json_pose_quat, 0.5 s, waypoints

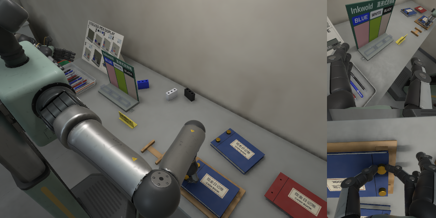R 334 -475 54, -1 0 -100, -9 100 0, 14, tips 0 -17 143, 23 78 145, 0 15 145, -23 79 145. L 299 399 262, 54 -66 -51, -71 -69 13, 126, tips 0 76 145, 23 -74 147, 0 -74 147, -23 -74 147. Base. Camera -13 -738 900, 47 52 -71, 72 -70 -4
{"right": {"position": [0.334, -0.475, 0.054], "rotation": [0.007, 0.045, -0.999, 0.000], "gripper": 0.014, "thumb": [0.000, -0.017, 0.143], "index": [0.023, 0.078, 0.145], "middle": [0.000, 0.015, 0.145], "ring": [-0.023, 0.079, 0.145]}, "left": {"position": [0.299, 0.399, 0.262], "rotation": [0.245, 0.813, -0.309, 0.428], "gripper": 0.126, "thumb": [0.000, 0.076, 0.145], "index": [0.023, -0.074, 0.147], "middle": [0.000, -0.074, 0.147], "ring": [-0.023, -0.074, 0.147]}, "base": [0.000, 0.000, 0.000]}

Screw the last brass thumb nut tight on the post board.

{"right": {"position": [0.341, -0.475, 0.076], "rotation": [0.001, 0.060, -0.998, -0.002], "gripper": 0.018, "thumb": [0.000, -0.019, 0.144], "index": [0.023, 0.079, 0.145], "middle": [0.000, 0.017, 0.145], "ring": [-0.023, 0.082, 0.144]}, "left": {"position": [0.300, 0.399, 0.262], "rotation": [0.246, 0.813, -0.309, 0.428]}}
